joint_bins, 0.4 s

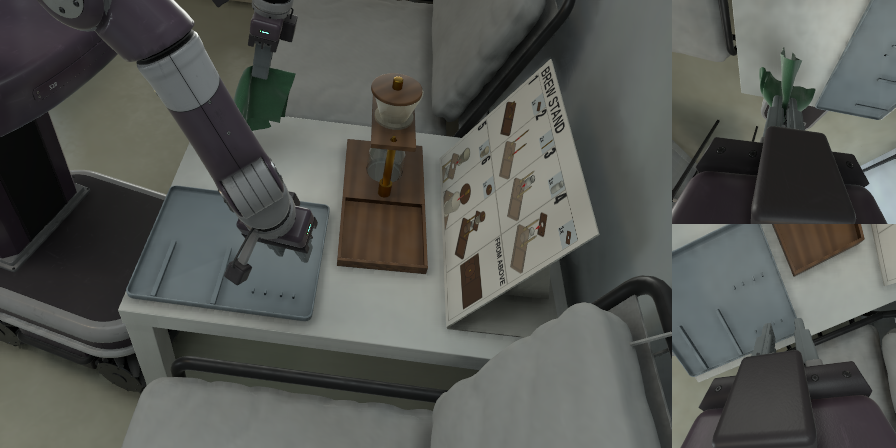R joints 1 49 26 75 47 32 -133, 528 -109 138, 10 39 -92, 99 1 11, 30. L joints 4 39 -5 133 0 22 10, 335 205 211, -16 -1 -99, 24 -97 -3, 8. Torso joints 482. Base. Camera 743 -652 844, -18 65 -74, 94 34 6

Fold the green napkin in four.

128 128 128 128 128 128 128 81 128 142 134 120 128 107 129 20 128 128 128 128
